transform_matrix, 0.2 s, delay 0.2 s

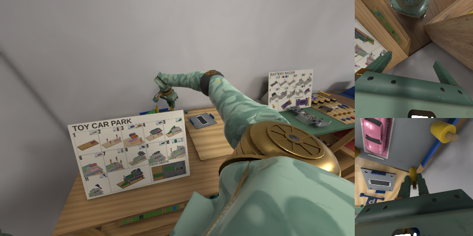R 568 -592 115, 1 -35 -94, 100 2 1, 18. L 387 138 263, -1 -1 -100, -1 100 -1, 110. Base. Head -54 39. Camera 142 -70 543, 46 -63 -62, -81 -59 0
right matrix: -0.015 1.000 0.013 0.568 0.936 0.018 -0.351 -0.592 -0.351 0.007 -0.936 0.115; gripper: 0.018
left matrix: -1.000 -0.009 -0.007 0.387 -0.009 1.000 -0.006 0.138 0.007 -0.005 -1.000 0.263; gripper: 0.110
base: 0.000 0.000 0.000
head: -0.941 0.672

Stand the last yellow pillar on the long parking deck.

right matrix: -0.015 1.000 0.014 0.568 0.936 0.019 -0.351 -0.591 -0.351 0.008 -0.936 0.108; gripper: 0.000
